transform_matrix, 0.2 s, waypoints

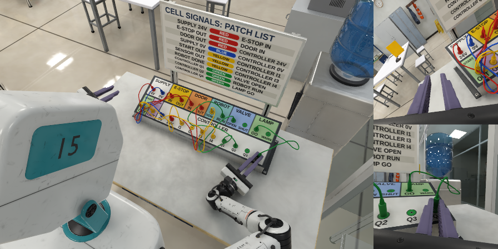R 634 -291 81, 93 -33 13, -31 -94 -13, 11. L 593 411 179, 94 0 -34, -16 -89 -44, 23. Base. Camera 15 -272 981, 55 29 -79, 47 -88 0
right matrix: -0.169 -0.314 0.934 0.634 -0.081 -0.940 -0.331 -0.291 0.982 -0.131 0.133 0.081; gripper: 0.011
left matrix: 0.300 -0.155 0.941 0.593 -0.463 -0.887 0.001 0.411 0.834 -0.436 -0.338 0.179; gripper: 0.023
base: 0.000 0.000 0.000

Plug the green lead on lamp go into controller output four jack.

right matrix: -0.160 -0.315 0.935 0.635 -0.080 -0.940 -0.331 -0.291 0.984 -0.128 0.125 0.080; gripper: 0.025
left matrix: 0.300 -0.155 0.941 0.594 -0.463 -0.887 0.001 0.411 0.834 -0.436 -0.338 0.178
